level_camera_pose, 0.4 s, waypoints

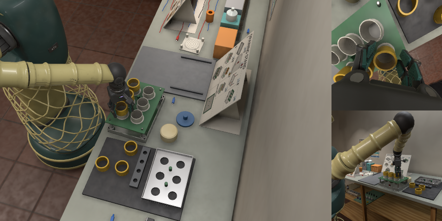R -200 1208 868, 0 100 0, -91 0 -42, 65. Camera 1354, -1 82 58, 100 1 0
R450802467500600500409500458065

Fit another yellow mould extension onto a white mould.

R448792461500600500409500459070
